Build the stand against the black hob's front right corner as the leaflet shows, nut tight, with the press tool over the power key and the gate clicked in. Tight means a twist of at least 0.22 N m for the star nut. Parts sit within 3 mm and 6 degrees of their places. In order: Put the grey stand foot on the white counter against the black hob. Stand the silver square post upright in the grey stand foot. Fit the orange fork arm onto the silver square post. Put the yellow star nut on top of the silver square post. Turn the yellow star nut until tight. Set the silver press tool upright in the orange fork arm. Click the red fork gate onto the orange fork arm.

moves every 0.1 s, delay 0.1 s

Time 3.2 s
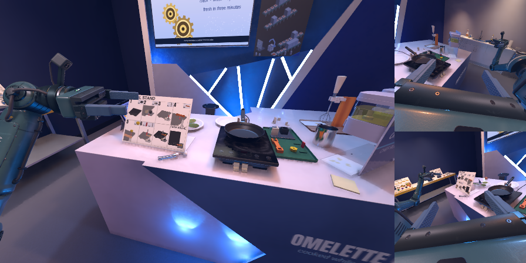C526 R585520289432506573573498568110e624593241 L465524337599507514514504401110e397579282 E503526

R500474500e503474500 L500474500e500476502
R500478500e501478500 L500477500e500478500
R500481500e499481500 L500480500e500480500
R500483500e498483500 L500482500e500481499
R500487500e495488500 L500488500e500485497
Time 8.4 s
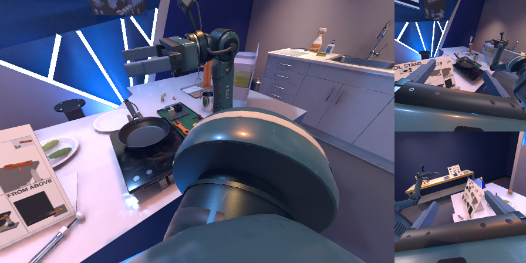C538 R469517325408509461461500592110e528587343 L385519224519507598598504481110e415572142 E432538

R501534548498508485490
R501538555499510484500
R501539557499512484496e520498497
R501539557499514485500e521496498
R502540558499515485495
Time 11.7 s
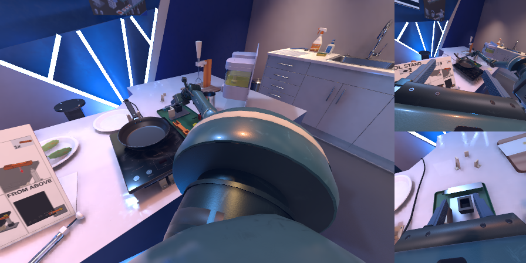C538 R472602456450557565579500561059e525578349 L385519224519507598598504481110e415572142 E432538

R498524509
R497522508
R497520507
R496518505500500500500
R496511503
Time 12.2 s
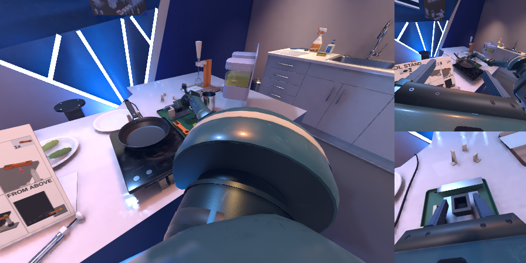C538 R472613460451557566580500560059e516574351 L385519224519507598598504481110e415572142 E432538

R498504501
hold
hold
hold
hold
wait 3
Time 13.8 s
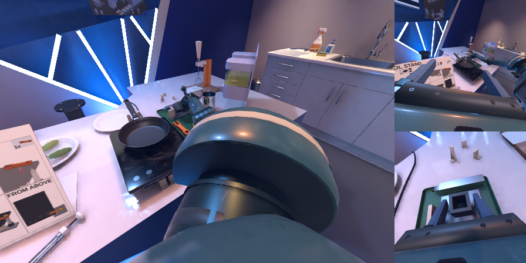C538 R472616461451557566580500560055e513571352 L385519224519507598598504481110e415572142 E432538

R500500500500500500460
R500500500500500500490
R500500500500499500490
R500500500500499500490
hold
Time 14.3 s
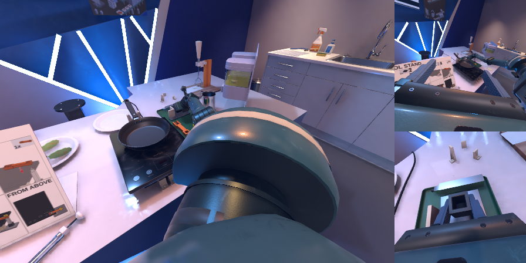C538 R472616461451557566580499560040e513571352 L385519224519507598598504481110e415572142 E432538

R499500499
hold
R500494500 L503502503498499502500
R501483500500500500500e515503500 L509505509494498505500
R502469499 L518510517489496510500
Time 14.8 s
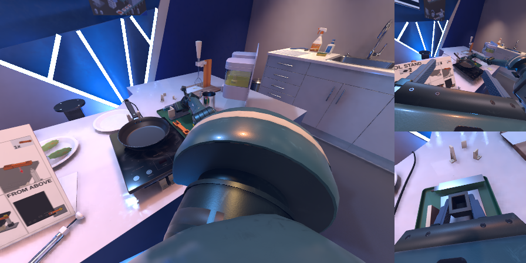C538 R472616460451557566580499560040e513571351 L386520224518509598598505481110e415572142 E432538

R501456498 L528514525485494515500
R504452492e526502500 L533517529484493515500
R509457483500501501500e533510494 L533518529486495513500
R514463474e539513490 L531517528488497511500
R517473468e542514486 L529516526491498508500
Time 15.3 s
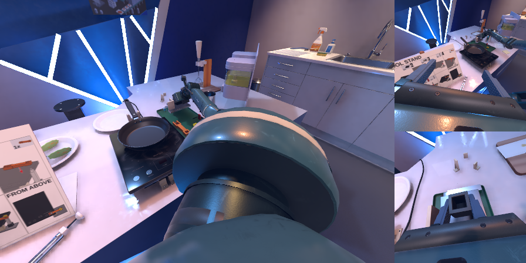C538 R473599456451558565580499560040e527575350 L399527238504535593596523487110e413565140 E432538

R520482465501501501500 L527514523494499506500
R522488462 L527514522495499504500
R526487455 L531517527495500503500
R530487448 L536520532496501503500
R534488443501502500500 L540522535497503501500
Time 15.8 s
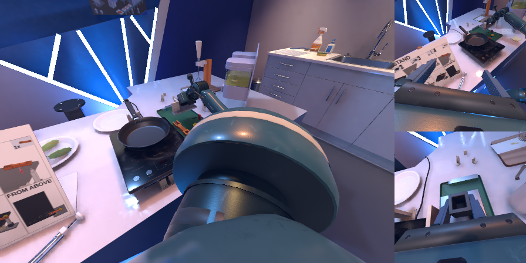C538 R482593436451558565580500560040e548585339 L415536252497548588594532486110e408562150 E432538

R534489443 L541522535499504499500
R533491443 L541523535501504497500
R533492443 L540523535502504496500
R533494442 L541523535502505495500
R532495442500501500500 L540522535503506495500
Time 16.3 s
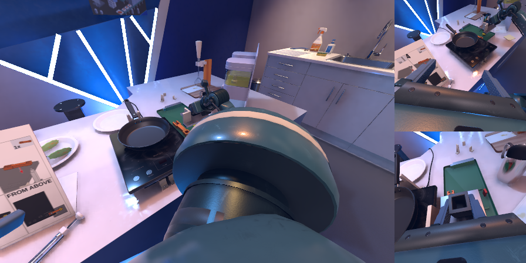C538 R499591405452558566581500559040e564597315 L436548272504549587593530479110e405566170 E432538

R533497442 L540522535503506494500
R532499443 L540522535504506493500
R533505444 L541522535504506493500
R532512448500501500500 L541522535504506492500
R526524462 L541521535504507492500
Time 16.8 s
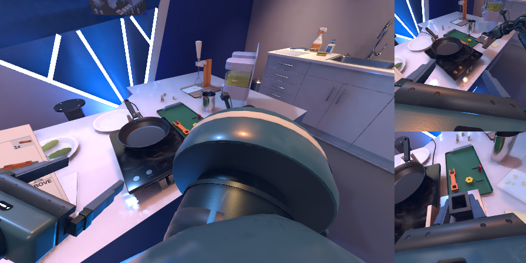C538 R515592375452558566581500559040e572601281 L458560291519542589593521470110e412578190 E432538

R517532478 L541522536504508491500
R509532490e493496467 L540522537505508490500
R503526496e503491482 L540521536505508490500
R500521498e508490490 L539520534506508490500
R499517498e504495494 L536519531506507490500
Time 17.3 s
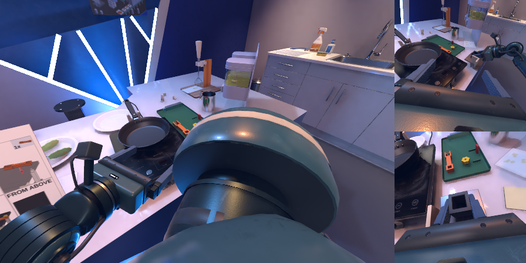C538 R523608364453557567581500558040e569599257 L480571311537531587591508458110e426590205 E432538

R499509498e501498497 L528516525505505492500
Re501499499 L519510517503504494500
L508505508
hold
L499500500
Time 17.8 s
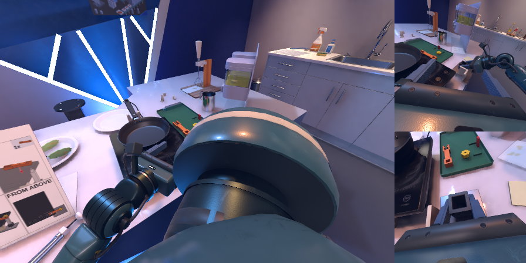C538 R522613363453558567581500558040e569598255 L494578322548520585587500451110e435593212 E432538

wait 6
L500500499
hold
hold
R494498500500500501500e503498503
R489500502e501501506
R486502503500500501500e498505507 L500500499
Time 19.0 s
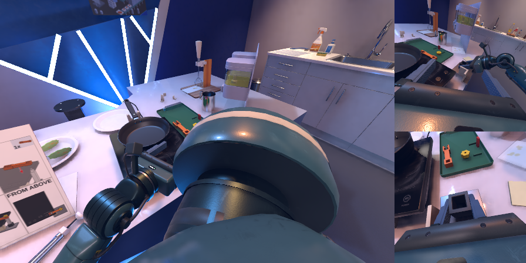C538 R522613364453558567581500558040e570598256 L494578322548520585587500451110e436593212 E432538

R486502504500500502500e499505508
R486502503e498505508
R487501503e495506507
R489501503500500501500e494506506
R492500503e496505505
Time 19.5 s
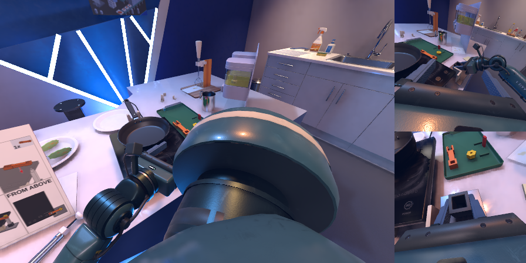C538 R514616366452556567581501558040e567601260 L494578322548520585587500451110e436594212 E432538

R494499502e498504505
R496498502e499503505
Re500501503
hold
hold
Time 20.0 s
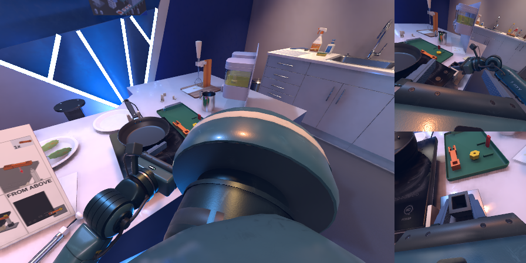C538 R511617367451556567581501559040e566603262 L494578322548520585587500451110e436594212 E432538

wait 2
R499499499
R500500497
R500502497e501498496
R500503498e506495499
Re506496500
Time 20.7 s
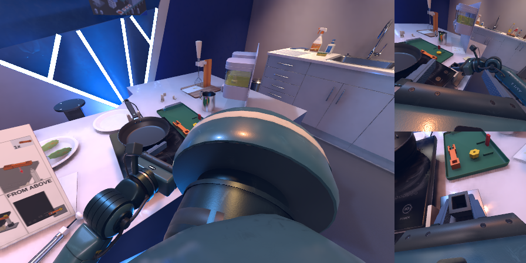C538 R511618367451556567582501558040e566603261 L494578322548520585587500451110e436594212 E432538

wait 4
R500497499500500500500
hold
hold
hold
R500500500500500500516
hold
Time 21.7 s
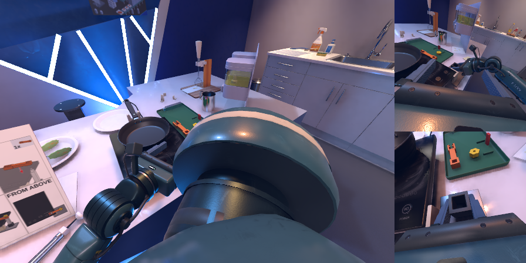C538 R511618367452556567582501558040e567602261 L494578322548520585587500451110e436594212 E432538

hold
hold
hold
hold
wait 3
R500501500501500500500
